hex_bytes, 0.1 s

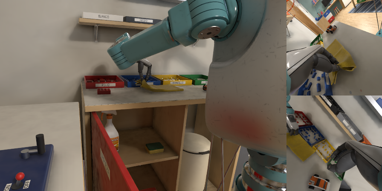R 331 -61 1019, 0 100 0, -50 0 87, 24, tips 15 27 125, 21 66 125, 4 66 125. L 14 190 981, 2 100 1, -92 3 -39, 0, tips 15 -38 126, 21 -53 126, 4 -53 125. Camera 1013, 1 27 96, 100 -5 0

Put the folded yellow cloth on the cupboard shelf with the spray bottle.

800800800800800800BF380080080080080080080080080081580C7077EC7FE801FFF800800800800800800800800800
